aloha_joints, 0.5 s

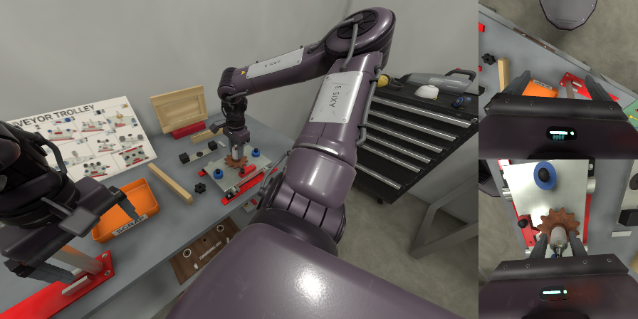R joints 9 126 -26 109 -63 28 -142, 340 -522 108, 0 0 -100, 92 -40 0, 43. L joints 136 4 -101 100 -73 43 -172, 371 -62 222, 0 0 -100, 0 100 0, 110. Torso joints 670. Camera 93 -77 537, 34 -65 -68, -89 -46 0
[2.368, 0.076, -1.769, 1.749, -1.277, 0.756, -3.005, 1.00, 0.148, 2.194, -0.458, 1.901, -1.104, 0.493, -2.479, 0.39, 0.670]

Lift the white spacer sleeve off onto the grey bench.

[2.368, 0.076, -1.769, 1.749, -1.277, 0.756, -3.005, 1.00, 0.145, 2.196, -0.454, 1.897, -1.106, 0.498, -2.481, 0.00, 0.670]
